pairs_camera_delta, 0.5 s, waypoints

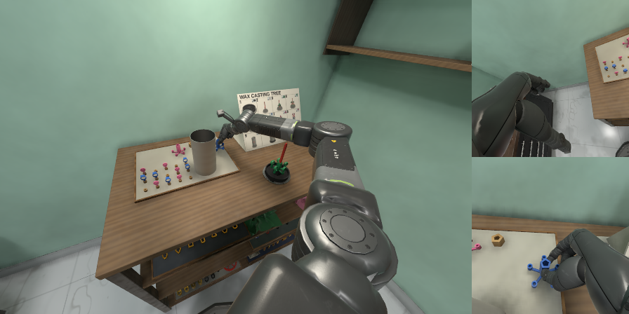R -83 -82 803, -52 69 51, -9 -64 76, 2, tips 15 36 124, 16 61 125, 7 44 66, -9 40 58, -21 41 53. L -283 -55 70, -6 77 63, 75 46 -48, 96, tips 15 12 123, 21 -106 124, 4 -106 125, -13 -107 122, -28 -104 102. Head -49 37. Camera 530, 6 -77 -64

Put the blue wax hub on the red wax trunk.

R: position x=+23 y=-10 z=-24 rotation rx=+0.1 ry=-0.3 rz=+0.3 grip=-2 thumb thumb_x=+1 thumb_y=+12 thumb_z=-4 index index_x=+2 index_y=-13 index_z=-4 middle middle_x=+0 middle_y=+1 middle_z=-2 ring ring_x=+0 ring_y=+2 ring_z=-2 little little_x=+0 little_y=+1 little_z=-2 | L: position x=+0 y=+0 z=+0
